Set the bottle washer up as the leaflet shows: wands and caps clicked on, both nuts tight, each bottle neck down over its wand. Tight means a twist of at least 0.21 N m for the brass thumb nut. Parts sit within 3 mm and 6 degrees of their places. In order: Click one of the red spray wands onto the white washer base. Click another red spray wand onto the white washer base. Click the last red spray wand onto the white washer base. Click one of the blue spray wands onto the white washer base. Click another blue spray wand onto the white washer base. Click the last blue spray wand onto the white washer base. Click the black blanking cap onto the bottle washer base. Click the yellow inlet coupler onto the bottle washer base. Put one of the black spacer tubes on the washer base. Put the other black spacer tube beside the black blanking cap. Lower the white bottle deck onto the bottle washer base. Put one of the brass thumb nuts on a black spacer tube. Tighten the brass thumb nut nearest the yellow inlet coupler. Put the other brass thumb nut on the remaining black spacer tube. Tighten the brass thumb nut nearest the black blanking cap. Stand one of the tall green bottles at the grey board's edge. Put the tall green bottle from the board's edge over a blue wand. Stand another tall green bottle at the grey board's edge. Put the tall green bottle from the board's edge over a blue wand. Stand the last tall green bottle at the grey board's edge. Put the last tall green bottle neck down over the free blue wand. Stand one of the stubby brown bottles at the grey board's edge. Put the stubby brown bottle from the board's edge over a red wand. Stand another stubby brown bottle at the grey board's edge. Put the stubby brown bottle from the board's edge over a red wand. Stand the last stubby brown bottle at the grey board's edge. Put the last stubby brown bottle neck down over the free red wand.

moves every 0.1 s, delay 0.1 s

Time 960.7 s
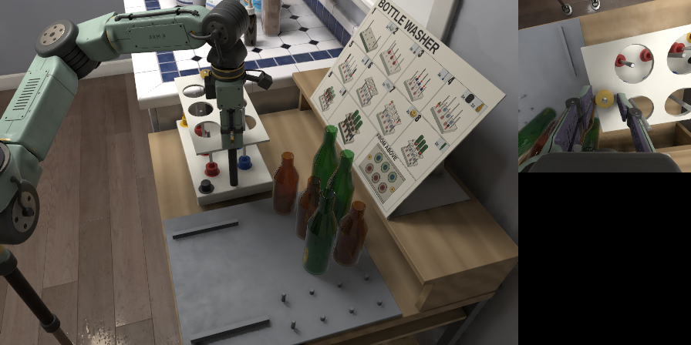C545 R490643429500600500490500599041e406608451

R500471499e505485494
R500468499e504482493
R500471500e504484493
R500479500e503489495
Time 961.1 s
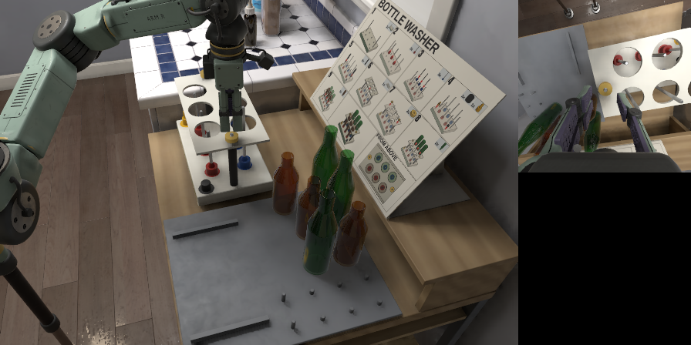C545 R490630429500600500491500600041e408601448

R500488500
hold
hold
hold
B498500500
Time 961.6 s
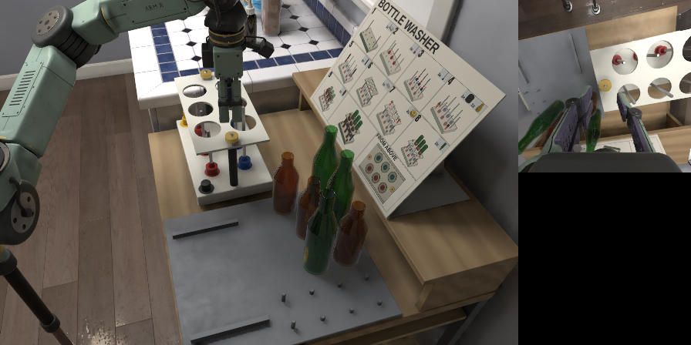C545 R490627429499600500491500600041e409599448

B489502500
B474504501
R498498500 B460507502
R498498500500500499500 B450508502
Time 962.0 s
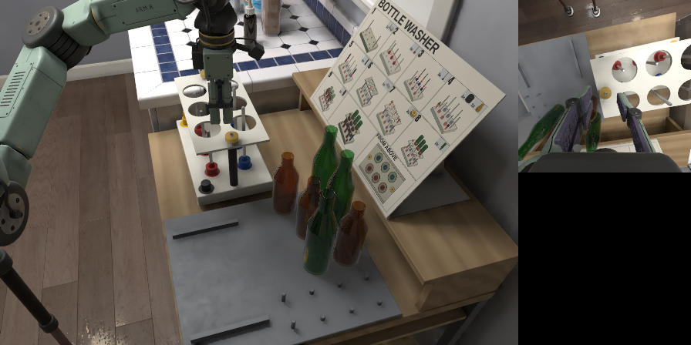C545 R477627428499600500490500600041e398599446

B446509502
B444509502
B448508502
B457507502
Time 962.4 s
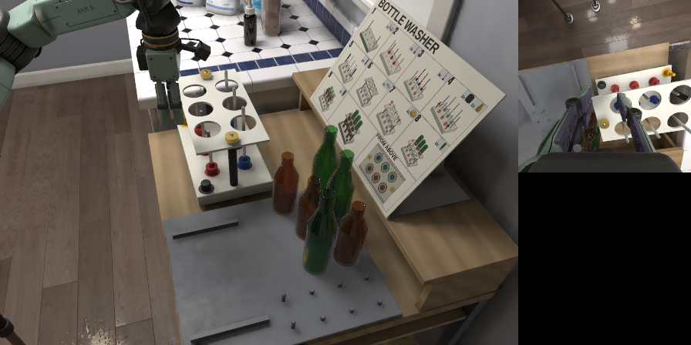C545 R452627426500600500490500599041e373600444

B470505502
B485503501
hold
hold
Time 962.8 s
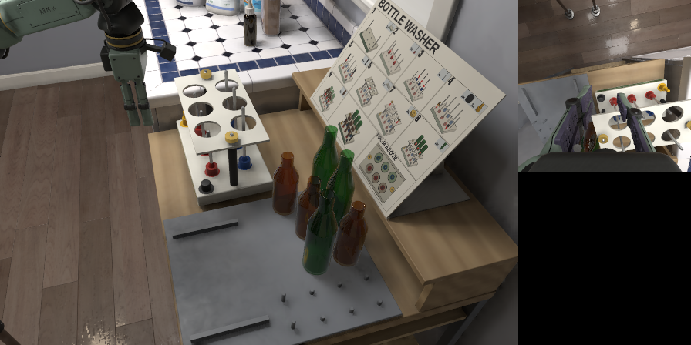C545 R446627426500600500490500599041e364600443

hold
hold
hold
hold
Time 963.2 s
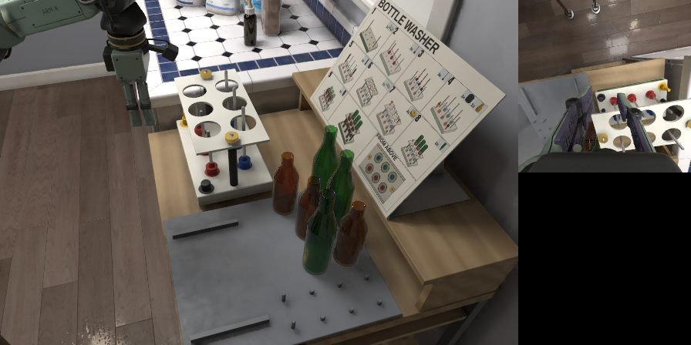C545 R446627426500600500490500599041e365600443

hold
R512503496498492497525
R525507491497483493500
R537513486495475491500e512504499
R544516482492468489500e513505499
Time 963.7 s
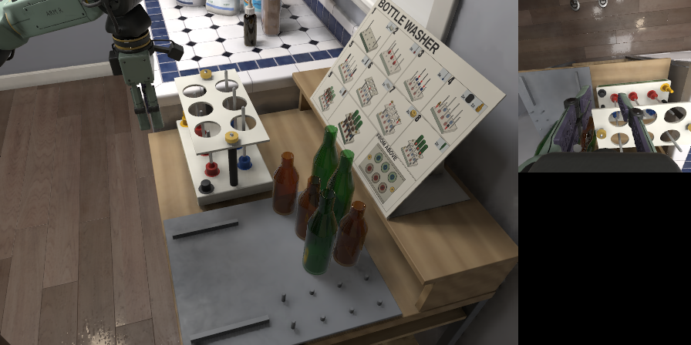C545 R454629423507600498473504596051e368601443

R547514479490464488500e515505498
R547510478490462488500e515503497
R543506478489462489500e518511499
R539503476488461489500e518512499
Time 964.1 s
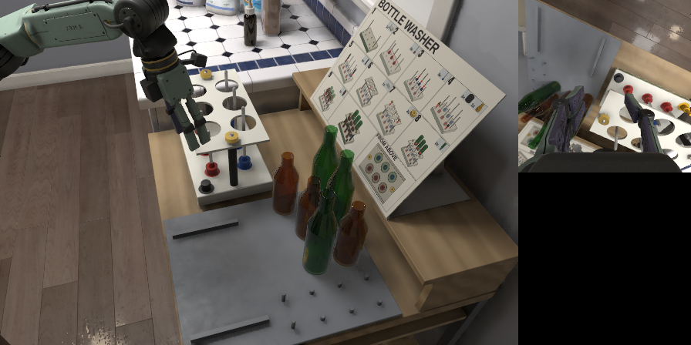C545 R477635413528596493425527560066e377603442

R534500476487462489500e513504497
R530496476487463489500e508495495
R526495478485463489500e506494495
R525495479483464489500e508504498
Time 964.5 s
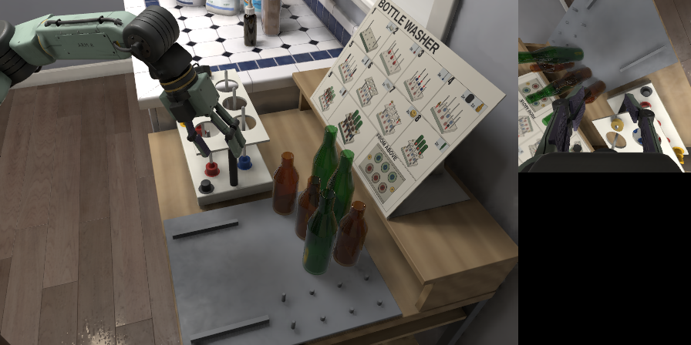C545 R489634404544590495411545512066e382603440

R523495479481465488500e509513501
R521495479479467487500e506512502
R521497479477469486500e506507500
R523498479476471487500e509506498
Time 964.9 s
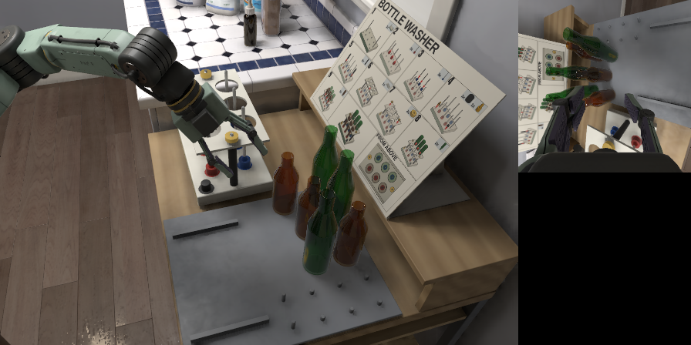C545 R499632395562578498430554453066e386607440

R526499477473471487500e514508496
R528499476472472487500
R529500477471473487500
R530502479471475487500
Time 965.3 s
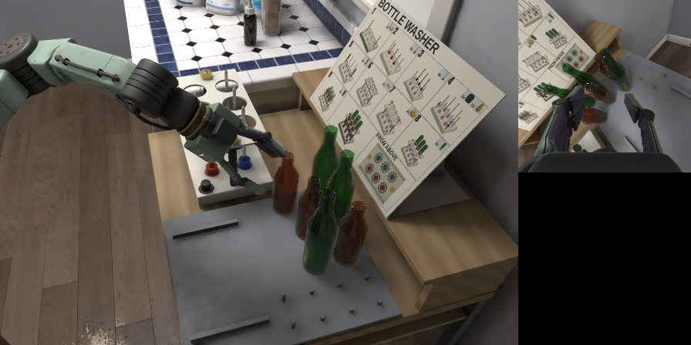C545 R511632385577564500470536412066e394612437

R529504482474479488500
R527505485478484490500e522522490
R523506490486490494500e517516491
R517507496494495497500
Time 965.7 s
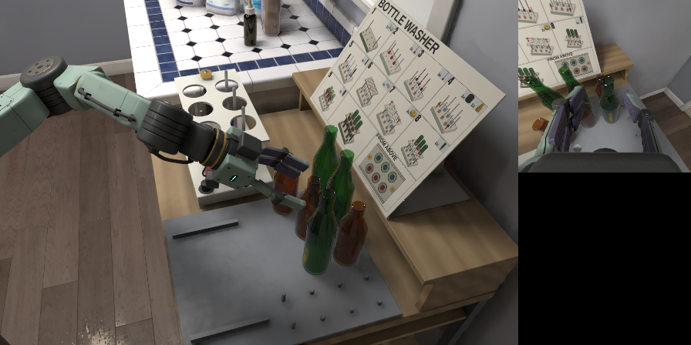C545 R524633378586551502500503400066e404621433

R510505500
hold
hold
hold
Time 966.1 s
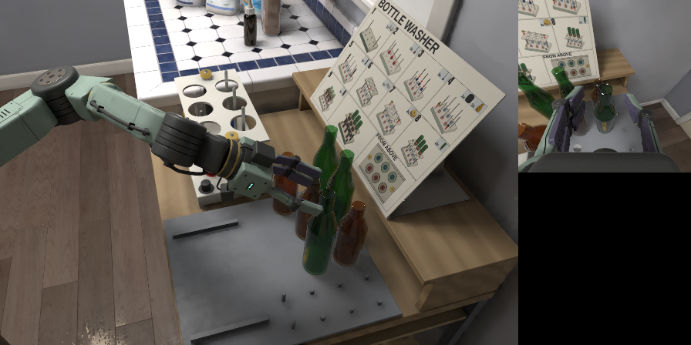C545 R528635378587550503503500400066e406623432

R509506500
R518511501
R521513500
R518511499
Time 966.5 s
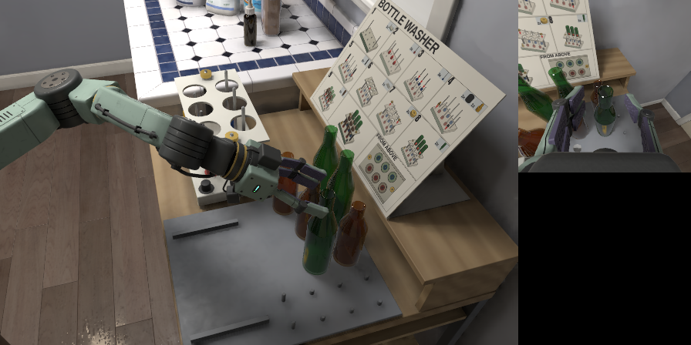C545 R533638378587550503503501400066e409625429

R511507499e506503495
Re501499499
hold
hold
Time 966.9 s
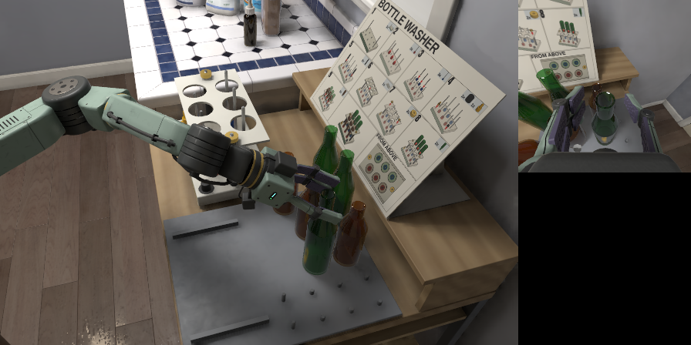C545 R537641378587550503503500400066e411626428

R500500500500500500460
R500500500500500500460
R500500500500500500460
R500500500500500500460
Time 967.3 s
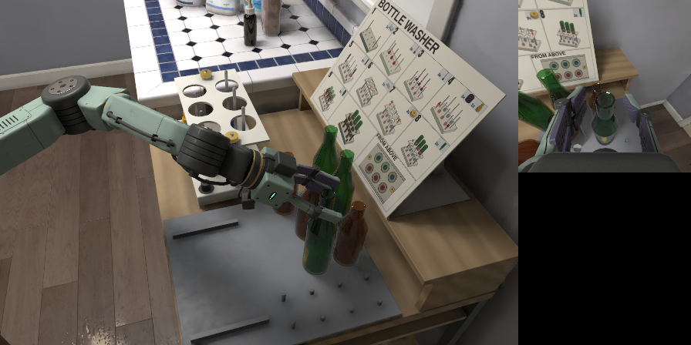C545 R537641378587550503503501400055e411626428

R500500500500500500465
hold
hold
hold
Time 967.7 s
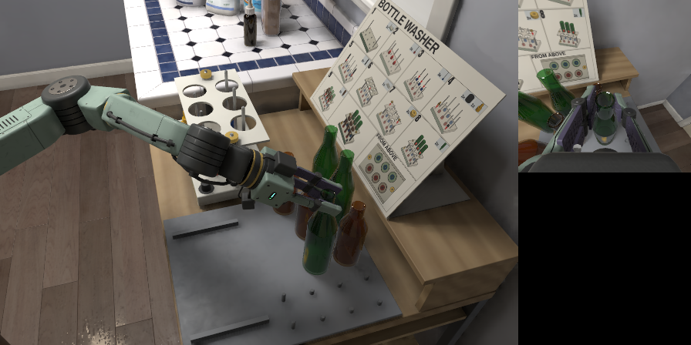C545 R537641378587550503503501400026e411626428

hold
hold
R500500500499500500500
hold
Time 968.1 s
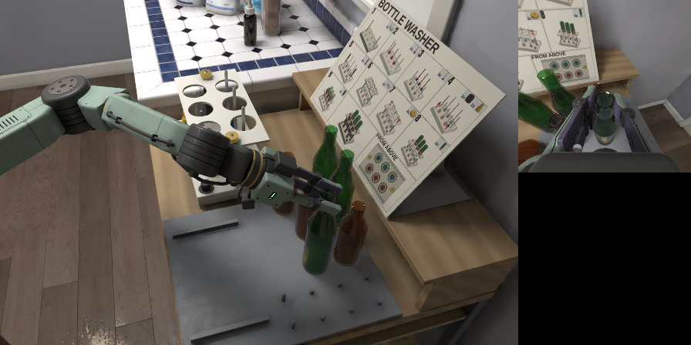C545 R537640378587550503503501400026e411626428

hold
R499488499
R495476497
R481471490500499500500e494482502
R466473484500498500500e490481505
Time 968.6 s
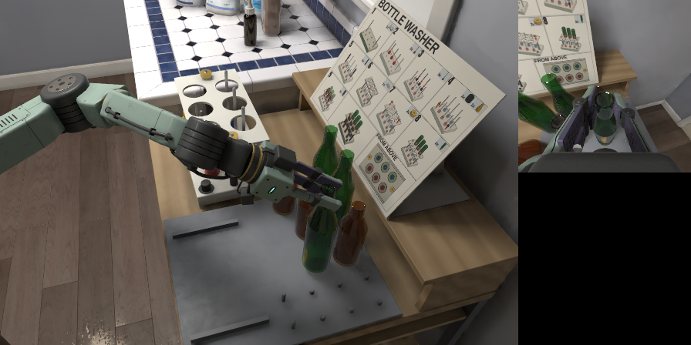C545 R535634377587550503503500400026e410621428

R458478481500497500500e487482507
R456483479500497500500e488483506
R453489477500497500500e489485505
R451495476500497500500e491488504
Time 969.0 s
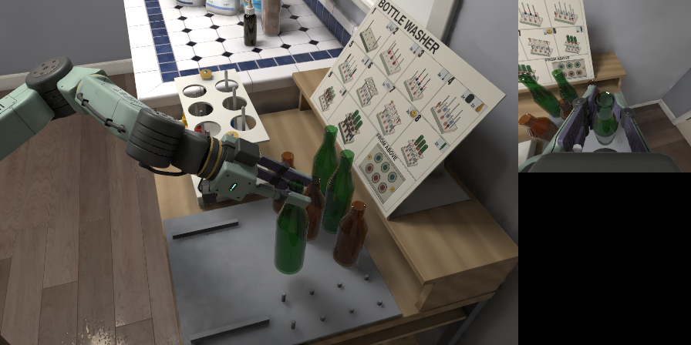C545 R516625367586550506507500400026e404614431

R451500477500497500500e493491503
R451504478500497500500e495491501
R452509477500497500500e499492498
R456514479500497500500e502494496
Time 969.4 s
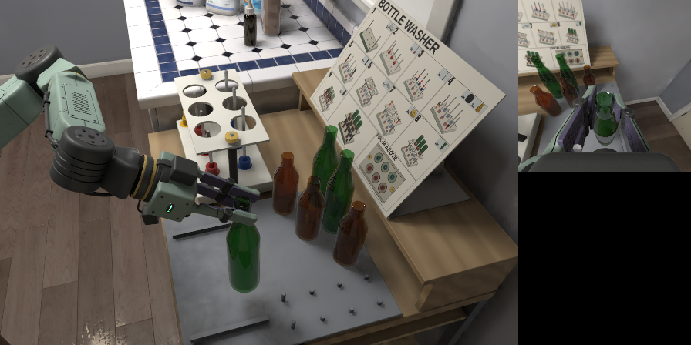C545 R494626357586550510511500401026e402610431

R467520484e504499496
R477525489500499500500e505503497
R488522494
R495516498
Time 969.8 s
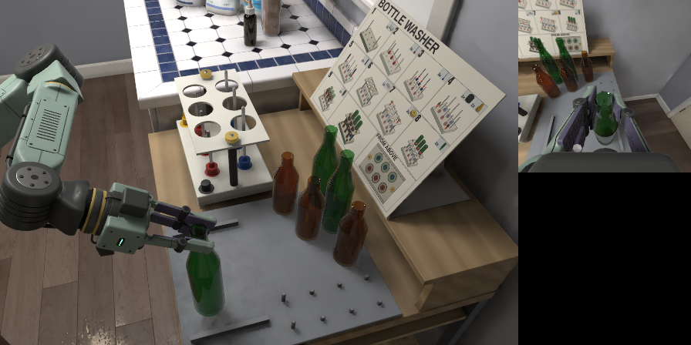C545 R481635350586549512513500401026e404611430

R499508500
R500502500
hold
hold
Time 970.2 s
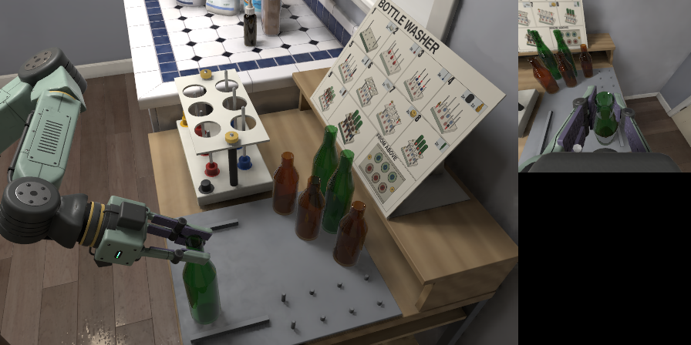C545 R481638350586550512514500401026e404612430

R500502499
R501504498501499500500
R501504497502499501500
R501502497502500501500
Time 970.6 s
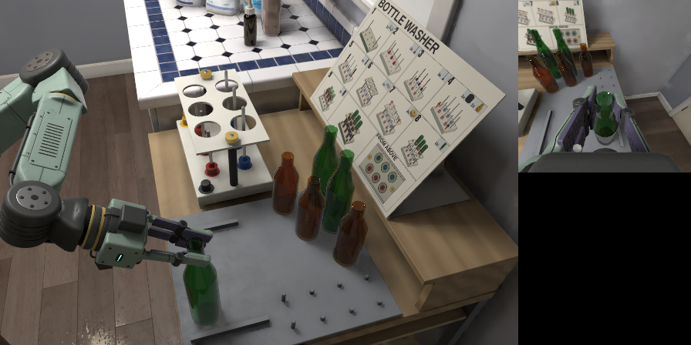C545 R481640349586550513514502401026e406612429

R500501499
hold
hold
hold
R500500500500500500540
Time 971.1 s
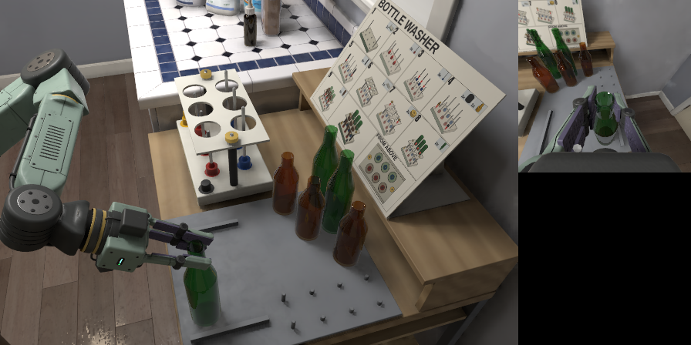C545 R481640349585550513514502401026e406612429

R500500500500500500540
R500499500500500500540
R500500500500500500540
R500500500500500500540
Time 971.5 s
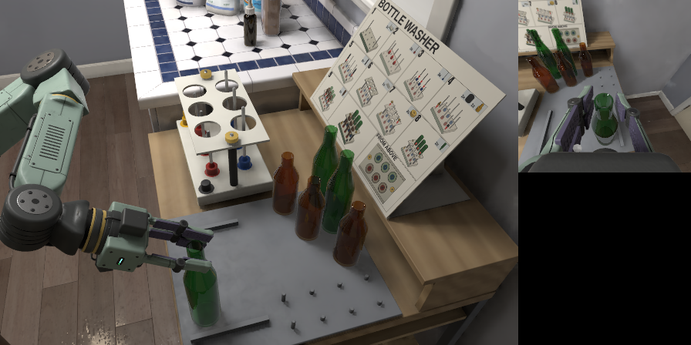C545 R481640349586550513514502401045e406612429

hold
hold
hold
hold
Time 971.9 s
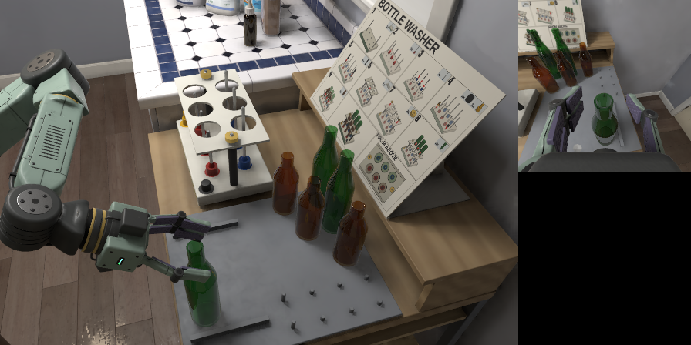C545 R481640349586550513514502401077e406612429

hold
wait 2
R500507500500500498500
R501518501501500494500e501507501
R502530500501500490500e504513501
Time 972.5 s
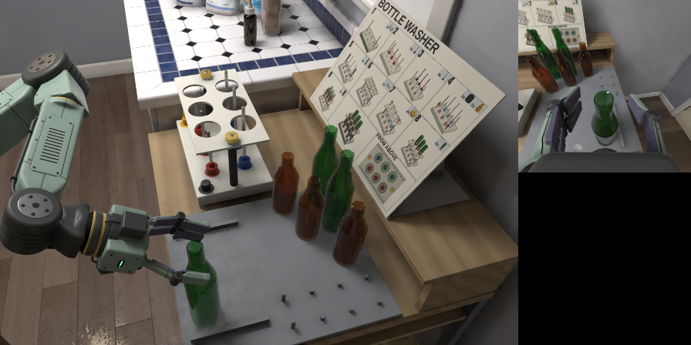C545 R482644349588546514514502401077e407613429

R501539500501500487500e508522499
R500544499501500484500e512529497
R499545499501500484500e514530494
R499545500501500484500e515532490
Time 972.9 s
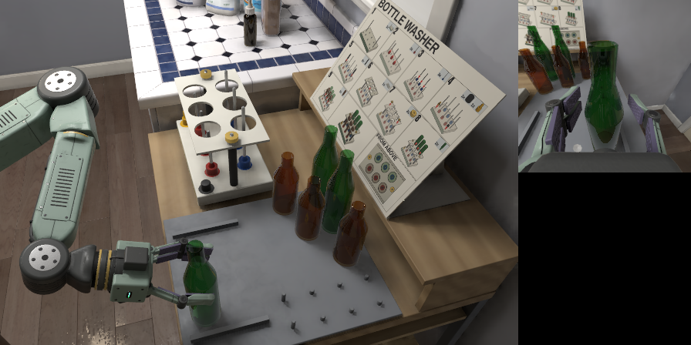C545 R482665349596523515515501401077e412625427

R500542500501500484500e515532489
R499537500501500487500
R499530500501500490500
R500522500501500492500
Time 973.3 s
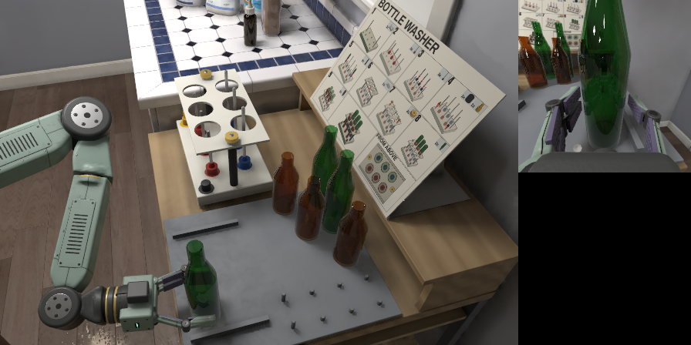C545 R481679349599505515515500401077e417639423

R501514500501500495500
R500507501500500498500e498511501
R500502500500500499500e498507502
R500500500
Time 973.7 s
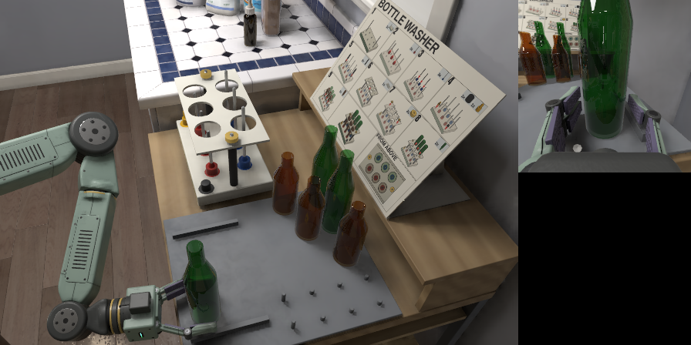C545 R481683349599500515515500401077e417644422

hold
hold
R500500500
hold
R501500500
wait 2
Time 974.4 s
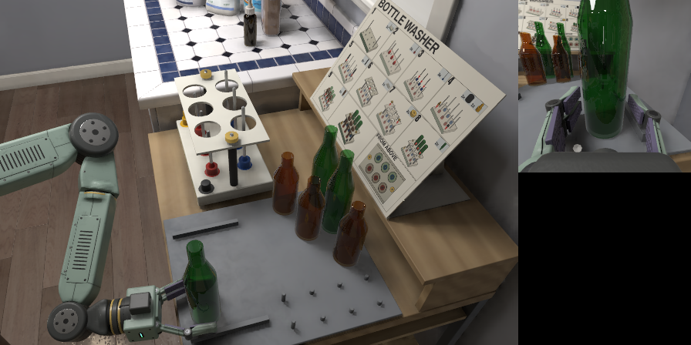C545 R482683349599500515515500401077e417644422

hold
R500500500500500500469
hold
hold
hold
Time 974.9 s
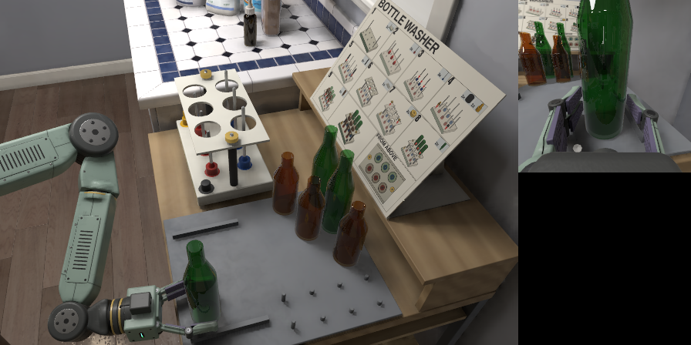C545 R482683349599500515515500401065e417644422

hold
hold
hold
hold
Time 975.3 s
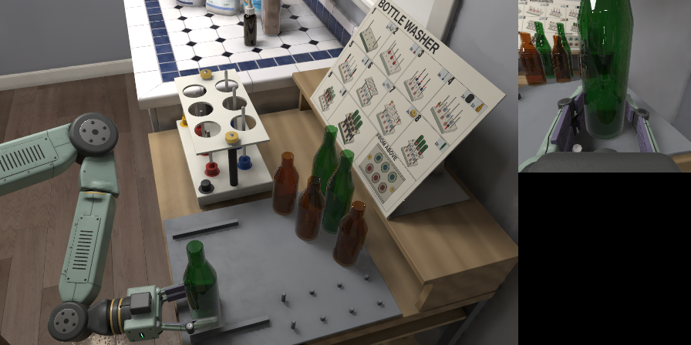C545 R482683349599500515515500401056e417644422

hold
hold
R500488500
R501476501499500500500
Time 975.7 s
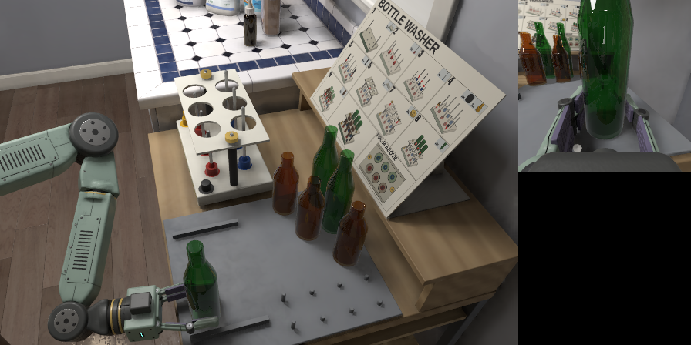C545 R482681349599500515515500401056e417643422

R504469509493500499500e488484514
R507466519485499498500e478487523
R508462531477498497500e465490533
R509457539471498496500e455497535
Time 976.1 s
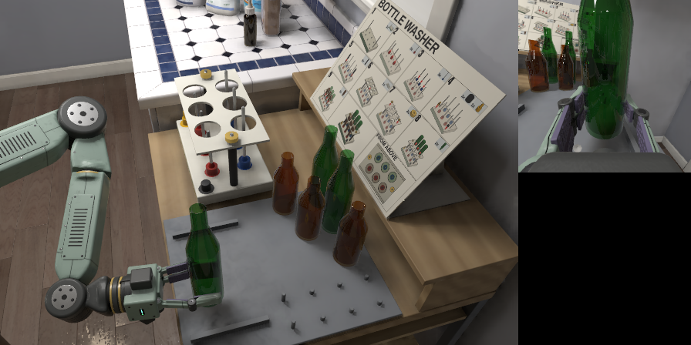C545 R484666357599501516516478404056e407638432

R508454544469497495500e449501536
R507454545468497494500e450506529
R507455546467497493500e452512523
R506459545467497493500e457518517
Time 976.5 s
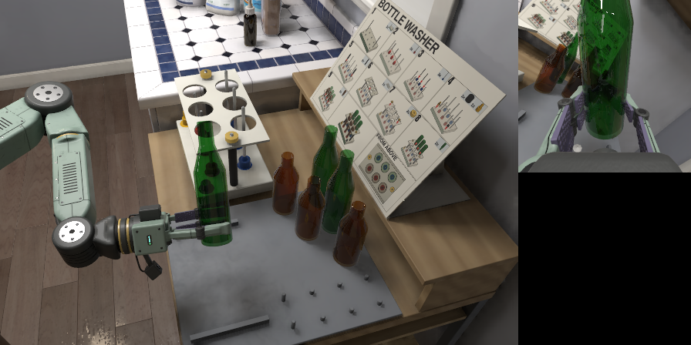C545 R488646377598503520517433428056e385640445

R506461545466497493500e463522512
R507459547465497492500e470521507
R505457548465497491500e475521504
R502454548465498491500e484534497
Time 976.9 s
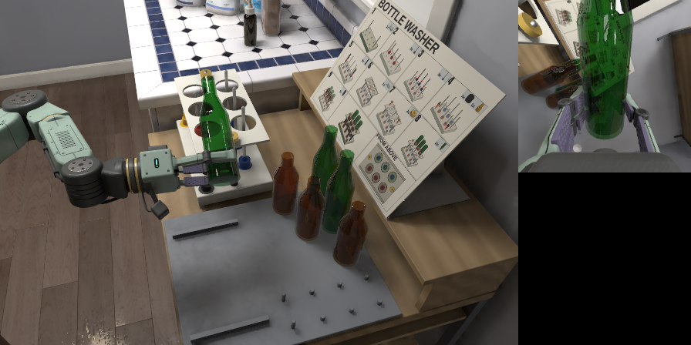C545 R490628398597503523509404474056e371649448

R501452548465498491500e496540492
R501455546467498491500e509534488
R502455544467497490500e520529485
R503455544468497490500e526519485
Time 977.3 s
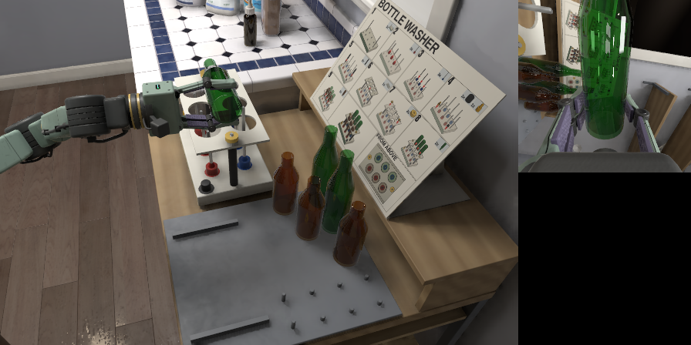C545 R491608419597502524495404528056e374664444

R503457545467497490500e535516481
R503459547465498490500e541513478
R504464547465498490500e544508475
R503468548464497489500e548503470
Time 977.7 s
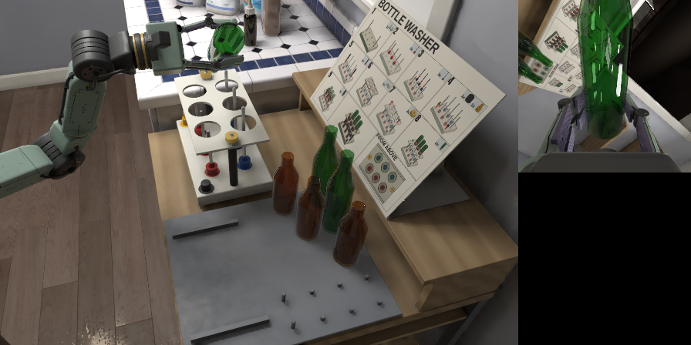C545 R492590439597502525482434573056e391669435

R500473548464496489500e549499467
R498478547465496489500e546493467
R499487539470496490500e537492471
R500496530476497492500e528494475
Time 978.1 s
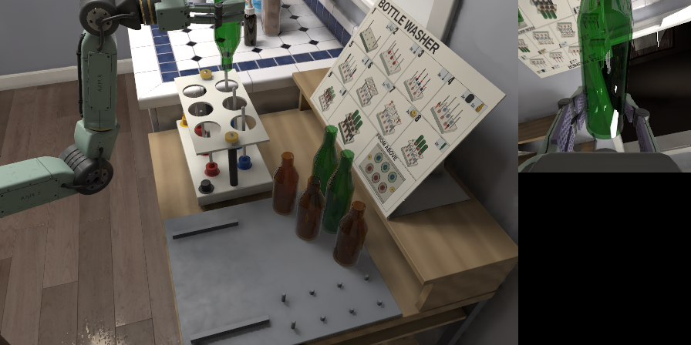C545 R492582459596500528473483595056e410667422

R501508520484498495500e519503478
R501517510492498497500e511511481
R500518503e506514484
R499514500e503511488
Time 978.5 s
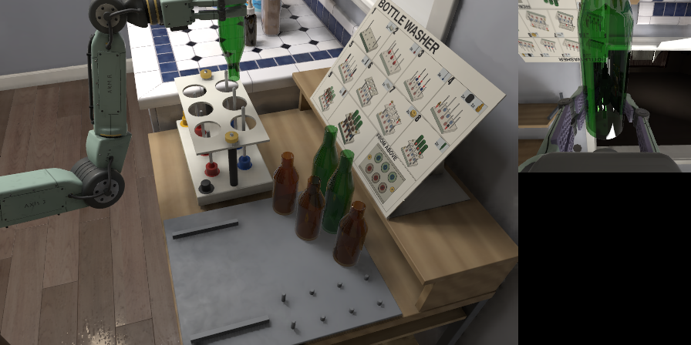C545 R492588465596500529471500596056e415670413

R499506500e502505494
hold
hold
hold
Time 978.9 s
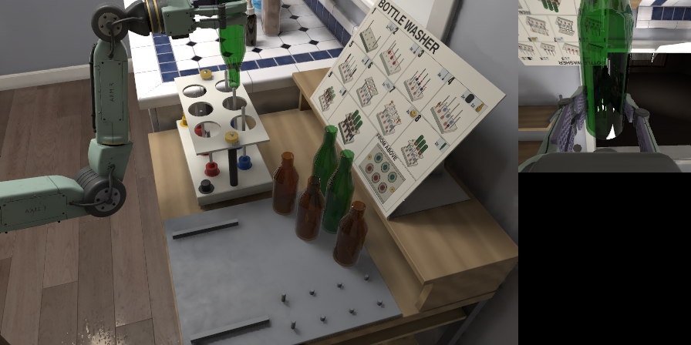C545 R492590465595500530470500595056e416672412

hold
hold
R500508501e502505493
R500517503e503511486
R500524502500500499500e499518486
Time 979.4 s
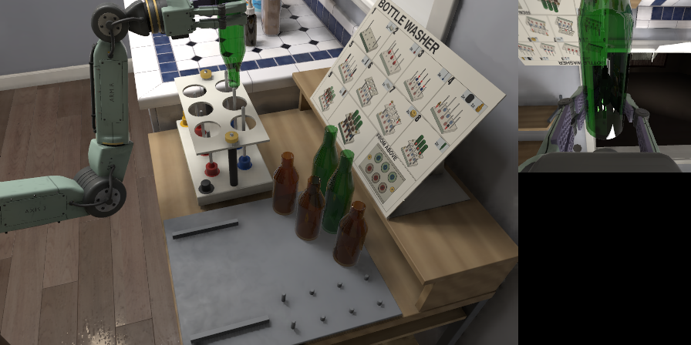C545 R492593466595500530470500595056e417674409

R500528500
R500530500
R500529501
R499531502
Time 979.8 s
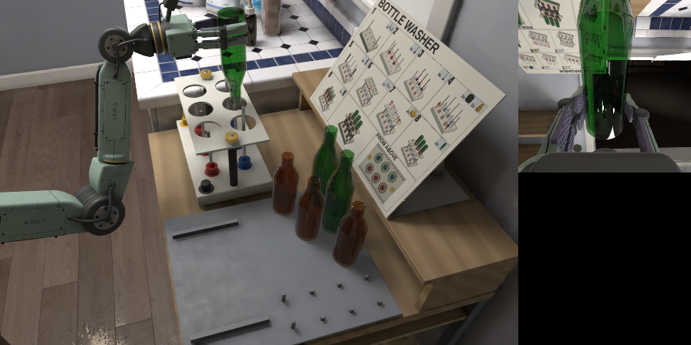C545 R492605466595499530470500595056e413684404

R500530502
R500530501
R501530501
R501529500
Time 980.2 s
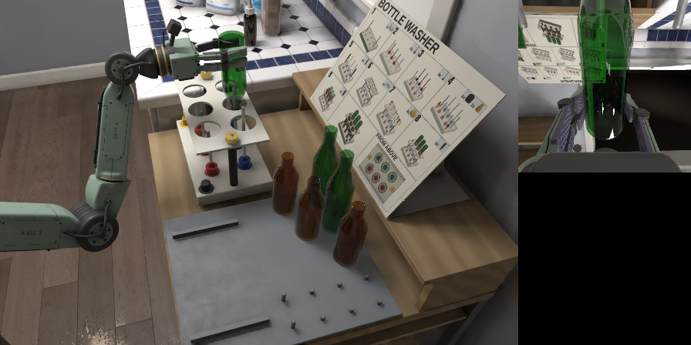C545 R492619467595499530470500595056e408693399

R501527500e486516494
R501521499
R500515501
R500507501
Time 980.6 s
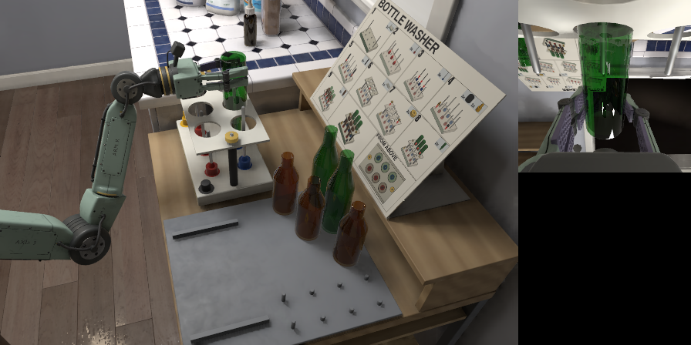C545 R492630466595499530470501595056e404699397

hold
hold
R499503500
R498506498
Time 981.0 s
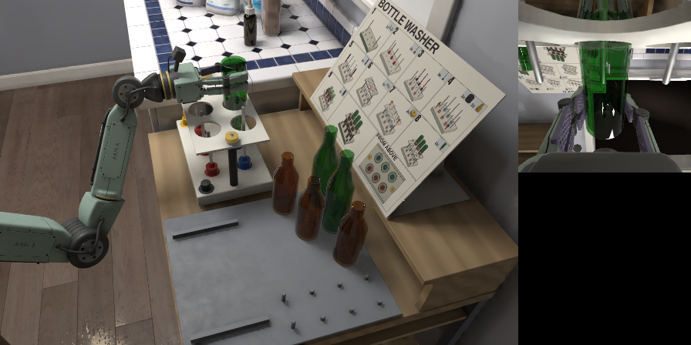C545 R492631466595499530470500595056e403700396

R498506498
R498504499
hold
hold
